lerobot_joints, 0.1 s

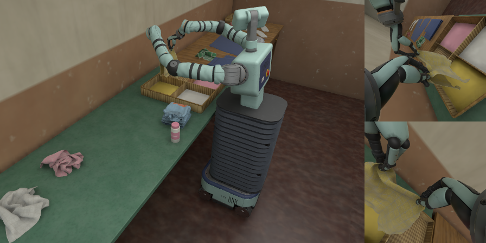R joints 99 43 -67 88 90 -98 97, 612 -58 322, 9 0 -100, 100 0 9, 0, tips 18 33 105, 18 42 105, 4 38 104. L joints 88 33 -36 59 124 -106 -18, 612 69 320, 15 0 -99, 0 100 0, 0, tips 14 -46 102, 19 -54 105, 4 -30 100. Torso joints 239. Base. Camera -304 1458 1016, 38 -70 -60, -87 -49 2
{"right_j1.pos": 99.5, "right_j2.pos": 43.0, "right_j3.pos": -66.7, "right_j4.pos": 87.6, "right_j5.pos": 89.5, "right_j6.pos": -97.7, "right_j7.pos": 96.8, "right_grip.pos": 0, "right_thumb_x.pos": 18.5, "right_thumb_y.pos": 33.1, "right_thumb_z.pos": 104.9, "right_index_x.pos": 17.5, "right_index_y.pos": 42.1, "right_index_z.pos": 104.9, "right_middle_x.pos": 4.2, "right_middle_y.pos": 37.5, "right_middle_z.pos": 104.3, "left_j1.pos": 87.6, "left_j2.pos": 33.5, "left_j3.pos": -35.8, "left_j4.pos": 59.5, "left_j5.pos": 124.3, "left_j6.pos": -105.8, "left_j7.pos": -18.3, "left_grip.pos": 0, "left_thumb_x.pos": 14.3, "left_thumb_y.pos": -46.5, "left_thumb_z.pos": 102.2, "left_index_x.pos": 18.6, "left_index_y.pos": -54.4, "left_index_z.pos": 105.2, "left_middle_x.pos": 4.3, "left_middle_y.pos": -29.5, "left_middle_z.pos": 100.2, "t1.pos": 239.0, "forward.pos": 0.0, "left.pos": 0.0, "turn_left.pos": 0.0}

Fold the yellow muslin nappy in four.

{"right_j1.pos": 96.7, "right_j2.pos": 41.6, "right_j3.pos": -65.9, "right_j4.pos": 86.3, "right_j5.pos": 87.2, "right_j6.pos": -96.9, "right_j7.pos": 95.7, "right_grip.pos": 0, "right_thumb_x.pos": 16.7, "right_thumb_y.pos": 62.5, "right_thumb_z.pos": 89.1, "right_index_x.pos": 15.7, "right_index_y.pos": 24.5, "right_index_z.pos": 95.4, "right_middle_x.pos": 4.6, "right_middle_y.pos": 29.6, "right_middle_z.pos": 98.8, "left_j1.pos": 85.8, "left_j2.pos": 31.7, "left_j3.pos": -34.7, "left_j4.pos": 57.2, "left_j5.pos": 122.7, "left_j6.pos": -105.4, "left_j7.pos": -20.3, "left_grip.pos": 0, "left_thumb_x.pos": 17.1, "left_thumb_y.pos": -68.0, "left_thumb_z.pos": 89.1, "left_index_x.pos": 17.0, "left_index_y.pos": -35.6, "left_index_z.pos": 97.8, "left_middle_x.pos": 4.3, "left_middle_y.pos": -29.3, "left_middle_z.pos": 100.1, "t1.pos": 252.4, "forward.pos": 0.0, "left.pos": -0.2, "turn_left.pos": 0.0}
